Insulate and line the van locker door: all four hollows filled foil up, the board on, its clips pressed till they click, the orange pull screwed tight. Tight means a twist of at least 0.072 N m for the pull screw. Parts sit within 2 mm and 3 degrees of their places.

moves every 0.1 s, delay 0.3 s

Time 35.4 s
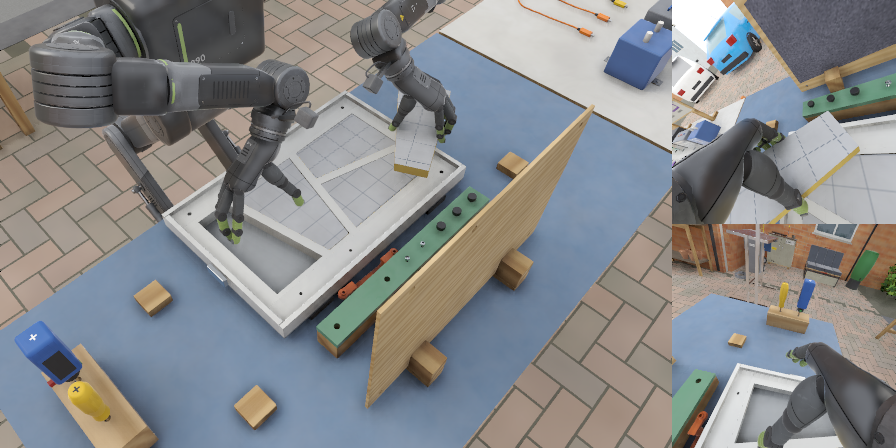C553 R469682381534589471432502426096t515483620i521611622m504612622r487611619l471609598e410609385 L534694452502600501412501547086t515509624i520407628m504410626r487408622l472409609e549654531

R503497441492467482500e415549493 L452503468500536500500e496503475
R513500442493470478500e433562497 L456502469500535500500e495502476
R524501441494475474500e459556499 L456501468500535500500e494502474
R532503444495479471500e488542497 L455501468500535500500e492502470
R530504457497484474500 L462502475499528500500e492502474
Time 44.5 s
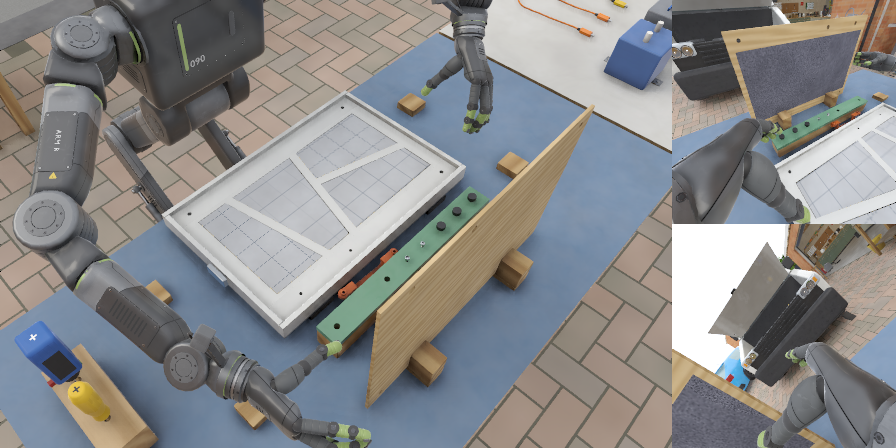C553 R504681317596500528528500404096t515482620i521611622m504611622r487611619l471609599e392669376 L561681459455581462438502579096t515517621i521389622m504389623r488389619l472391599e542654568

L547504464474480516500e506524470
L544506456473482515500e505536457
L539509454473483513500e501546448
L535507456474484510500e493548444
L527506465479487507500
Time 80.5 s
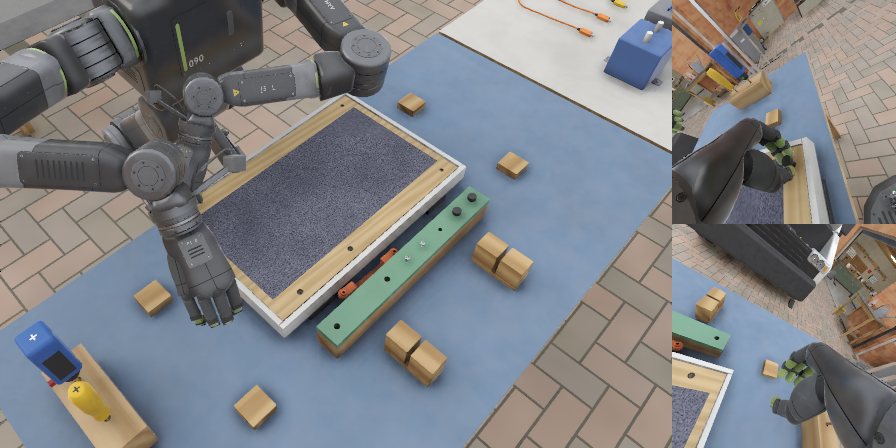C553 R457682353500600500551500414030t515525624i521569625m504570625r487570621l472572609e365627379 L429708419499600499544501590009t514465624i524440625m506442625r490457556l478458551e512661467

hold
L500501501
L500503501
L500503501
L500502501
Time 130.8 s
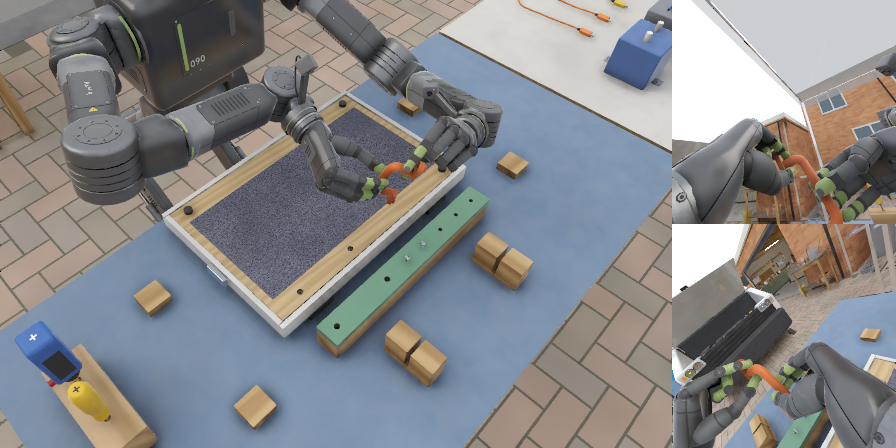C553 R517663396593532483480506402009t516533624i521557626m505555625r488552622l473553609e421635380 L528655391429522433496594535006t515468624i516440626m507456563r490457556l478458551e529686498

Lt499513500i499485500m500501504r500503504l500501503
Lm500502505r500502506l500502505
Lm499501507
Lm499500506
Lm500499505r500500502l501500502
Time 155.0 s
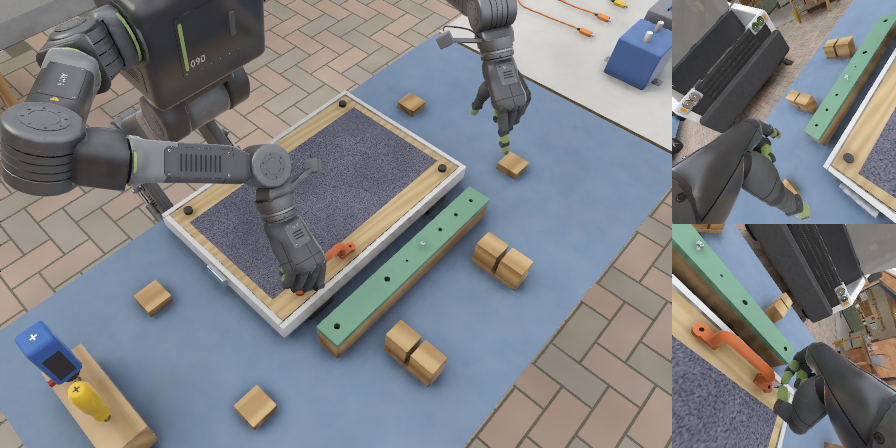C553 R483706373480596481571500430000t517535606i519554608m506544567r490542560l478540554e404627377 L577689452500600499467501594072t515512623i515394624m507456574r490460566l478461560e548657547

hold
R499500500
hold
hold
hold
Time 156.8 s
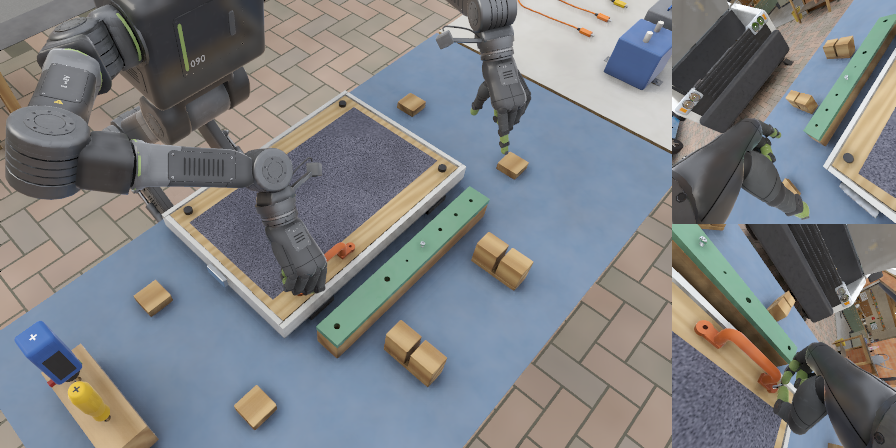C553 R483709373480596481571500430000t517535606i519554608m506544567r490542560l478540554e405628377 L577689452500600499467501594072t515512623i515394624m507456574r490460566l478461560e548657547

hold
R499500501
hold
hold
hold
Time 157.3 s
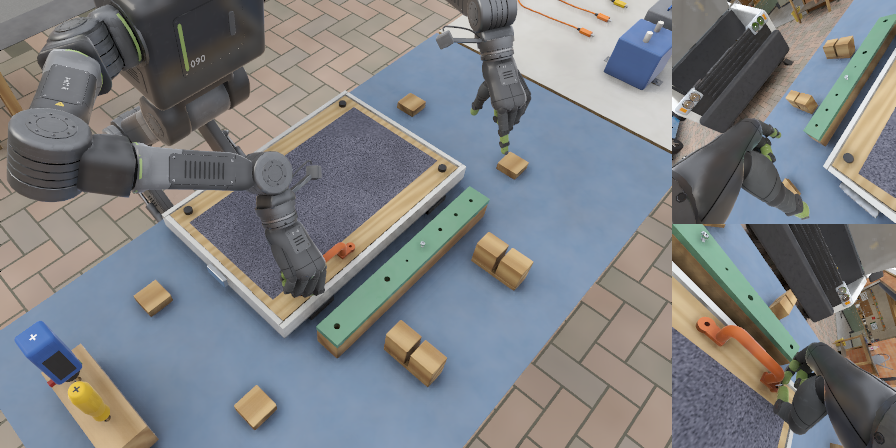C553 R482710373480596481571500430000t517535606i519554608m506544567r490542560l478540554e405629376 L577689452500600499467501594072t515512623i515394624m507456574r490460566l478461560e548657547

hold
Rt500502499i500499499 Lt500489502i500510502
Rt501500500i500499500 Lt500484501i500516501
Rt500499500i500501500 Lt500485498i500515497
Rt500498500i500502500 Lt500489493i500511491
Rt500497500i500503500 Lt500489486i501511483
Rt500493500i499509500m500500502r500500502l500500502 Lt500490485i501511486
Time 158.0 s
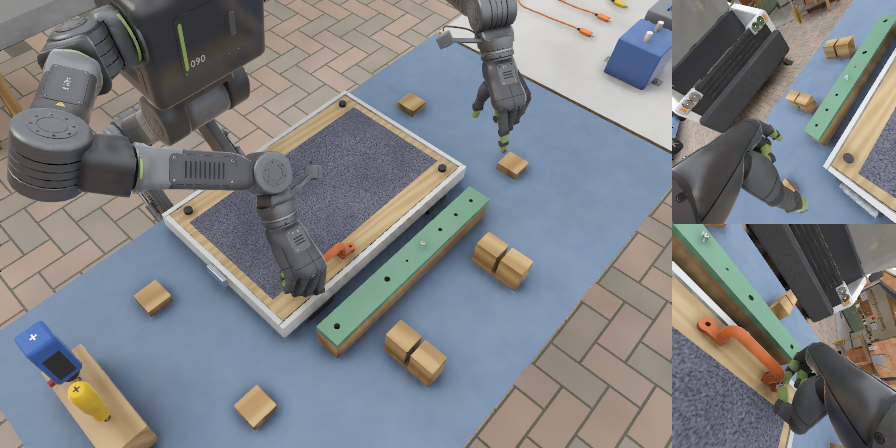C553 R483710373480596481571500430000t518535606i519554608m506544567r490542560l478540554e405629376 L577689452500600499467501594049t515497624i515411624m507456574r490460566l478461560e548657547

Rt500494501i499509500m500500505r500498503l500499504 Lt501489489i501510492
Rt500498500m500500505r500498503 Lt501488495i501510499
Rm500500504r500499503l501499503 Li501510500
Rm500500503 Lt501491500i501505500
Rr500500502 Lt500499500i500501499
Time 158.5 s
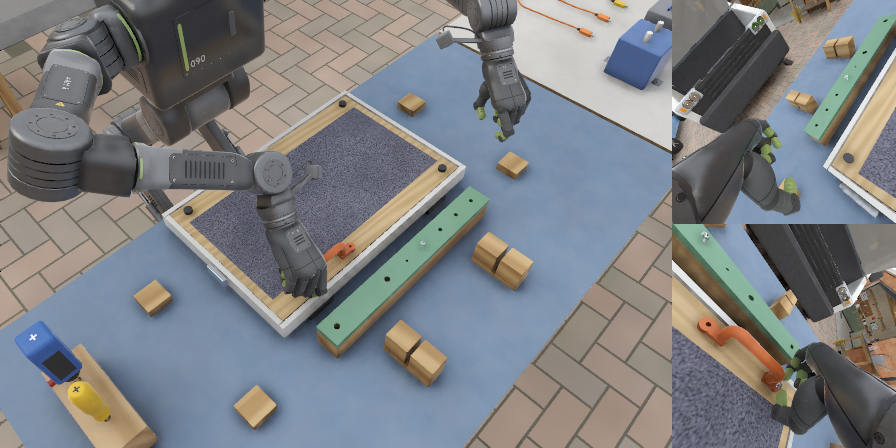C553 R483710373480596481571500430010t518528607i518564608m506543571r490540562l478539557e405629376 L577689452500600499467501594023t516480607i517428608m507456574r490460566l478461560e548657547

Rr500500502l500500501 Lt500502499i501503498m500500499r500500499l500500499
Lt500504499i500502500m499500500r500500501l501500500
Lt501497500
Lm500500501r500500501
hold
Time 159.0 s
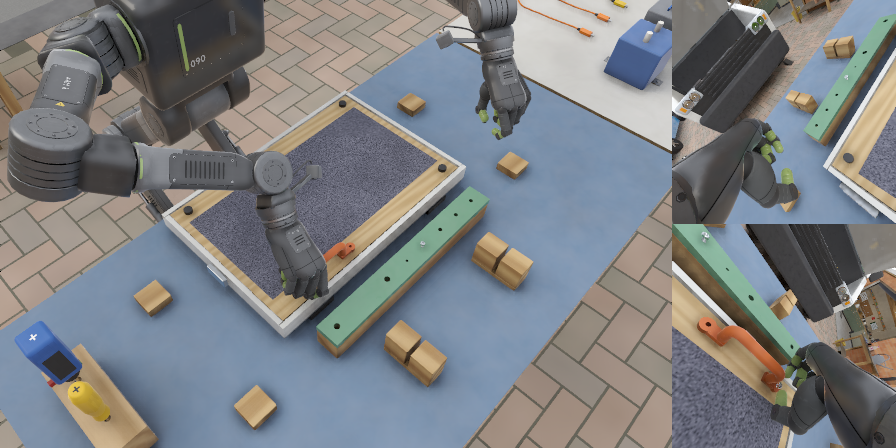C553 R483710373480596481571500430009t518529606i518565608m506543574r490540566l479539560e405629376 L577689452500600499467501594015t517476606i518435607m506456574r490460566l479461559e548657547

Lt500499499i501503499r500500499
Lt500496498i501506498m500500497r500500497l500500498
R499498500 Lt499500500i500501500m500499500r499500500l499500500
R499497499 Lt500500501i499498501m500500501r500500501l500500501
R499494499
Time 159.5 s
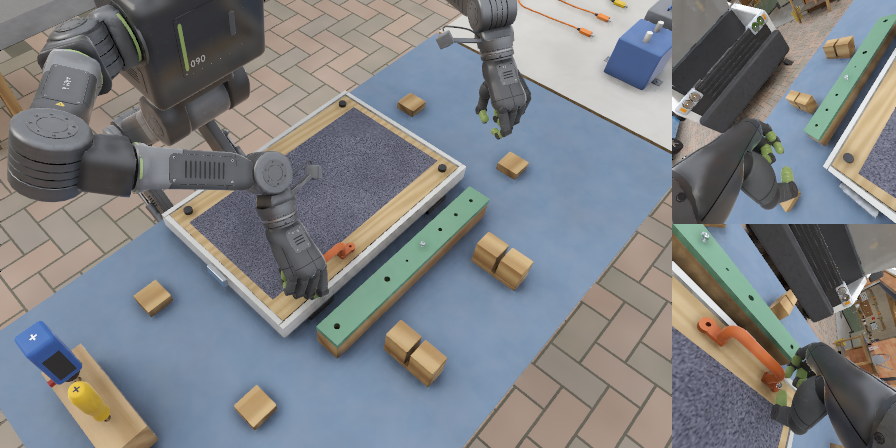C553 R483710373480596481571500430009t518529606i518565608m506543574r490540566l479539560e405629376 L577689452500600499467501594010t518471606i518437607m506457574r490460566l479461559e548657547

R499490500
R499483501 Li500499500
R499475500e495485503
R493465497501503499500e489480504 L495499495500500499500
R483456492502509498500 L489500485501499498500
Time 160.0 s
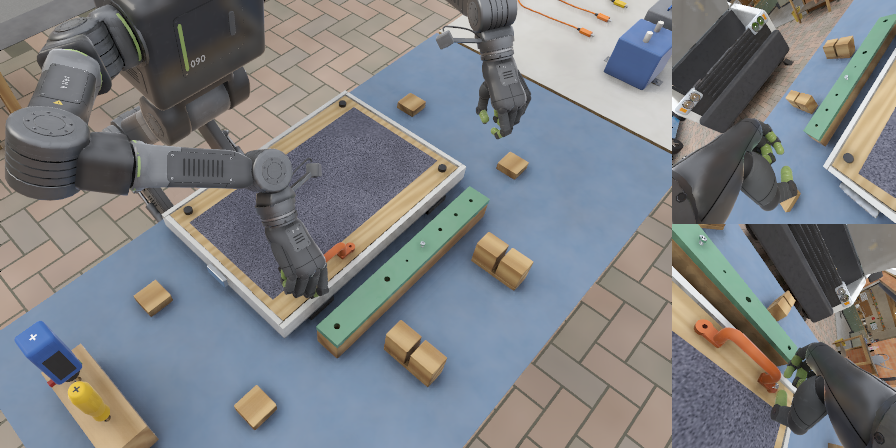C553 R483707373480596480571500430009t518529606i518565608m506543574r490540566l479539560e404627377 L577689452500600499467501594009t518471606i518436608m506457575r490460566l479461560e548657547

R470455486503516497500 L481503473502497496500e503501477
R459459480504523495500 L474504462502496494500e503499466
R450465477504527494500 L470506456502496494500e501501458
R447468476504528494500 L469508453503496494500e498502451
R447468477503529493500 L469506453503496493500e495501447
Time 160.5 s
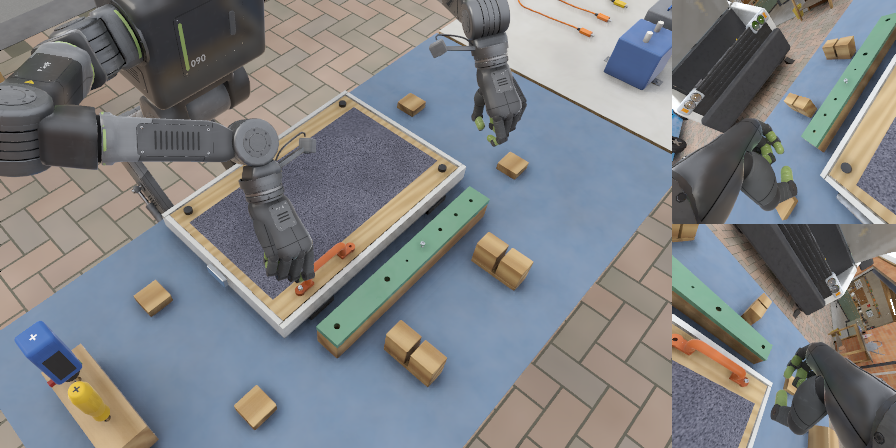C553 R474687369482597487558500419009t518529606i518565608m506543574r490540566l479539560e390618378 L572690444504600501464501593010t518471606i518435608m506457575r490460566l479461560e549657538

R447468477502529493500 L469505453503496493500e491500445
R446468477501529494500 L469505453503495493500e486499443
R445472478500528495500 L470506455503495493500e482499445
R445478477499528496500 L471512457503496494500e478502448
R446484475499528497500 L475518459502497495500e475504452
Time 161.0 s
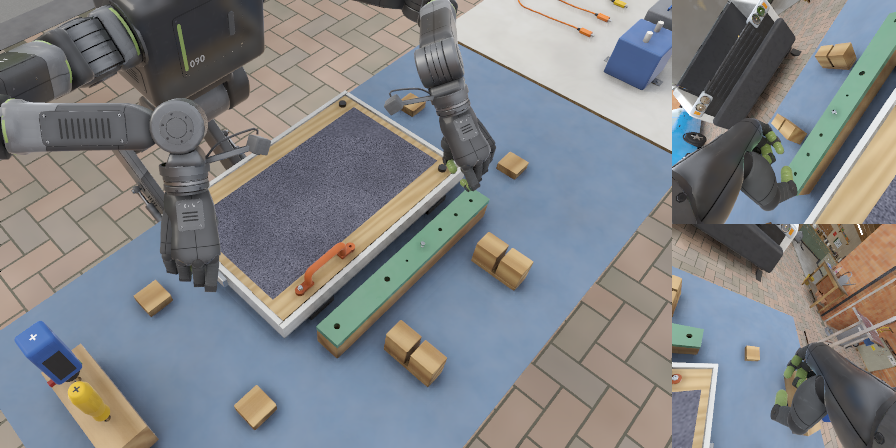C553 R446670356492600500509501400009t518529606i518565608m506543574r490540566l479539560e366618382 L555693419515599507457500590010t518471606i518435608m506457575r490460566l479461560e545657509

R447490474499527498500 L483520470501498496500
R446496473499526499500 L492520487
R449500474499524500500 L498515499500500499500
R453501476499522501500
R463501480500517501500
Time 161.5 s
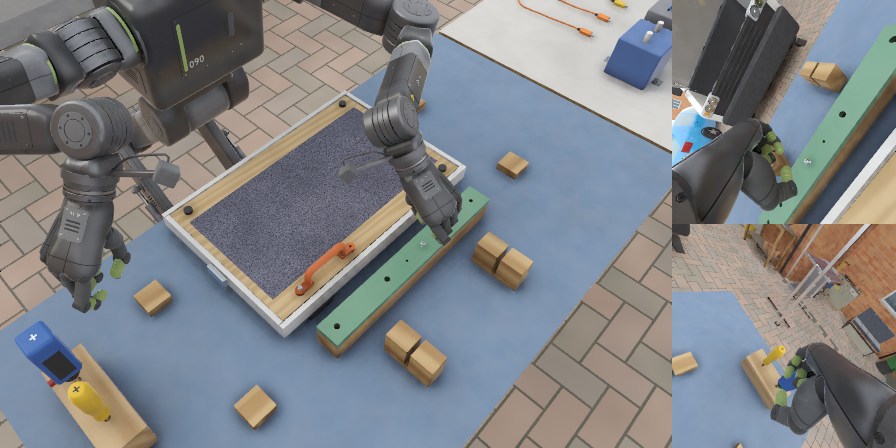C553 R415661341501600501455501411009t518529606i518565608m506543574r490540566l479539560e351626386 L542703398523596513451500587010t518471606i518435608m506457575r490460566l479461560e534659489

R474501486500512501500
R485500492499507501500
hold
R499499501
hold
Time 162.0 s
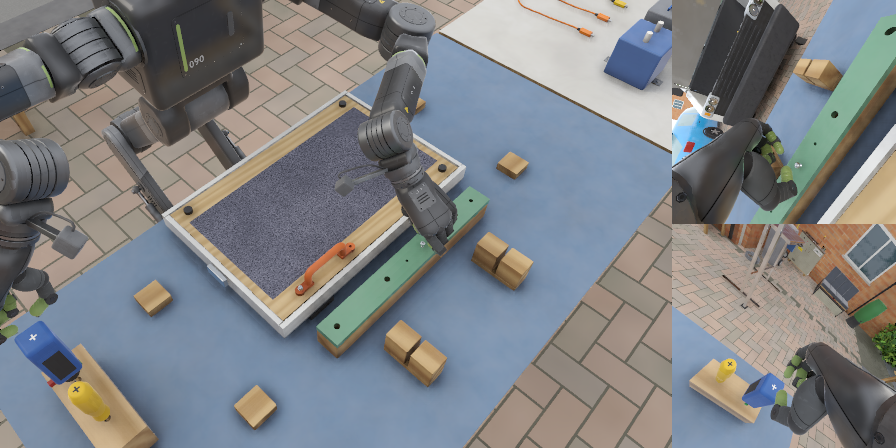C553 R398662331501600501433501426009t518529606i518565608m506543574r490540566l479539560e346631387 L542705398524596513451500587010t518471606i518435608m506457575r490460566l479461560e534660489

hold
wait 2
R501498503 L501499502
R502498503
hold
hold
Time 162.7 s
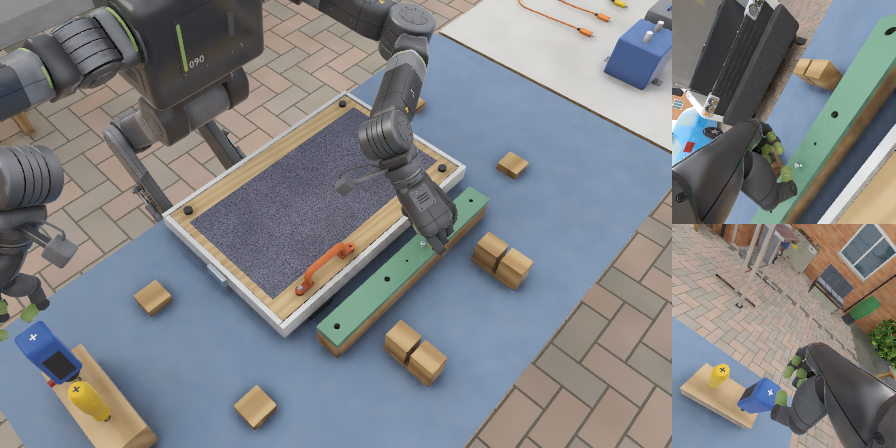C553 R397662331500600500432500427009t518529606i518565608m506543574r490540566l479539560e346631387 L543705398524596513452500587010t518471606i518435608m506457575r490460566l479461560e534660489

hold
Rt500499502i499503502m500500501
Rt500488511i499514505m499503511r499500506l500500501
Rt500465515i497539507m498527534r498510529l500500515
Rt498445503i501550502m498565538r496544547l496520540
Rt497450490i501545493m499578520r497578534l492561538
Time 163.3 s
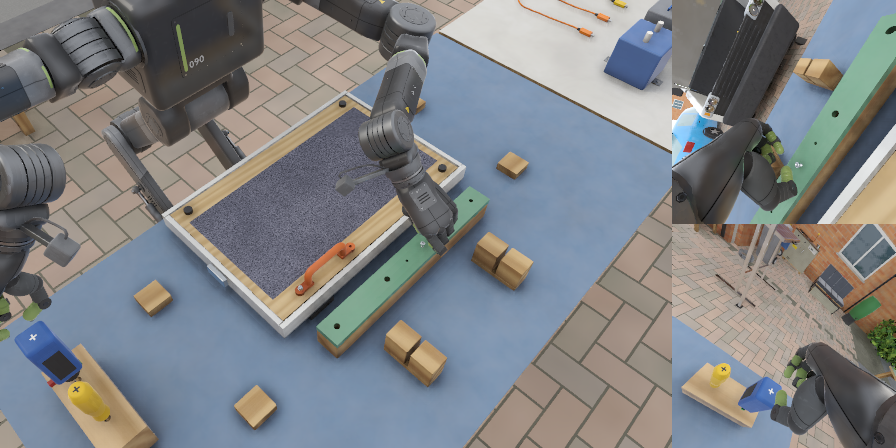C553 R397662331500600500432500427015t518526610i517570611m506544577r490539567l479539560e346631387 L543705398524596513452500587010t518471606i518435608m506457575r490460566l479461560e534660489

Rt496469485i504523492m500555500r499572510l488582507
Rt499487490i503512494m500521494r501542493l494560486
Ri503505497m500510495r501516493l500526483
Rr500510494l501509491
R500503502500501500500t500508507i501495505m500497505r500499503l503496505 L500501502
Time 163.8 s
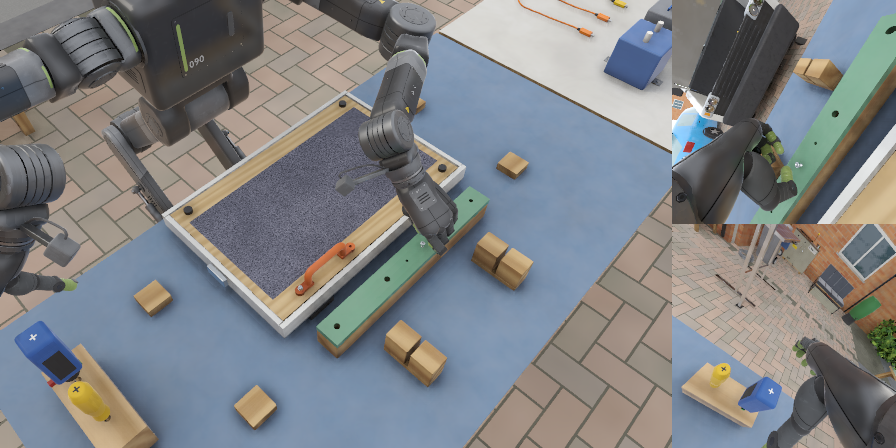C553 R397662331500600500432500427096t514464607i520628608m504624611r487622609l468619590e346631387 L543705398524596513452500587010t518471606i518435608m506457575r490460566l479461560e534660489

R501510503t500512509i500489509m500489509r500491508l502491509 L500504503
R501519503500502500500t500512509i500488510m500488510r500490509l502490510 L500507503
R501524502t500509506i500487509m500488509r500489508l501490508e497504501 L500508502
R500527501i500488508m500488507r500488507l501489508 L500508502
R501526501t500503502i500487507m500487505r500487506l500490507 L500505502
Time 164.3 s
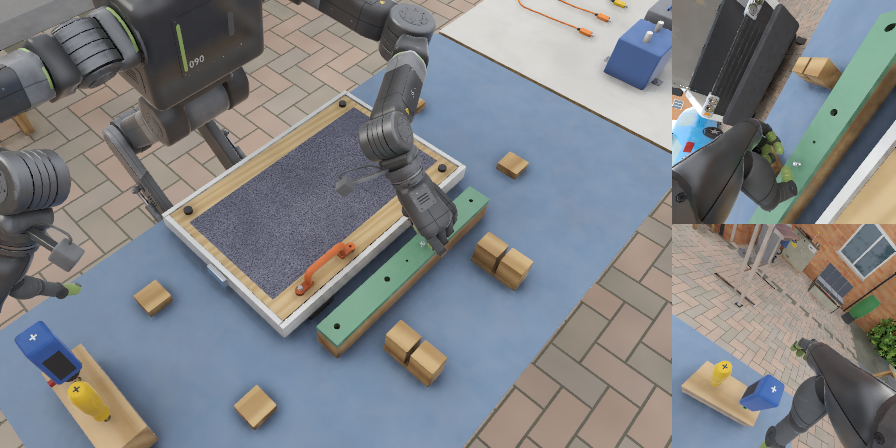C553 R398667331500600500431501428096t515474615i521620615m504619617r487619614l471615595e346633387 L543707399524596513452500587010t518471606i518435608m506457575r490460566l479461560e534661489

R501523501t500503502i500487505m500487503r500488503l500491506 L500503501
R500517501t500505502i500487502m500489501r500490501l500492504 L500501501
R500510502t500509504i500493501m500489500r500489500l501493503 L500501501
Rt500512504i500496500m500495500r500494500l500497501
Rt500510503i500496500m500496500r500495500l500498501
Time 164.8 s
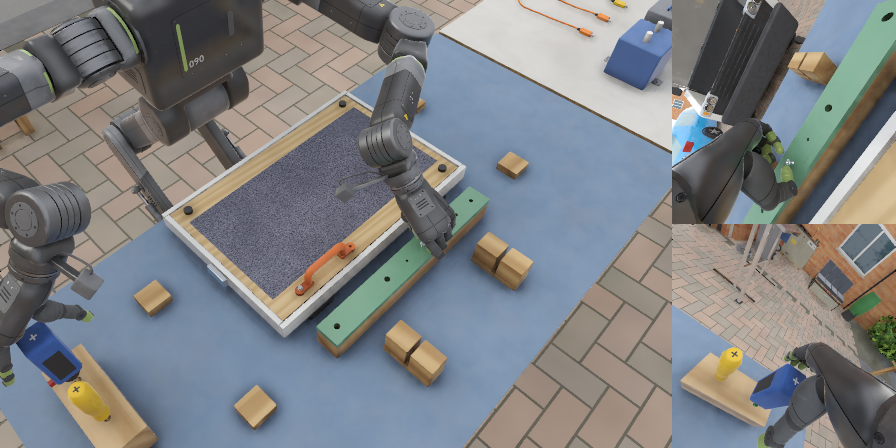C553 R398681331500600501430501428096t515483621i521597625m504598625r488599621l472598606e345635387 L543710399524596513451500587010t518471606i518435608m506457575r490460566l479461560e534663490

R500498501t500509501 L499499502
Rt500507500
Rt500506500l500499501
Rt500504501i500498500m500499500
Rt500502500i501500500
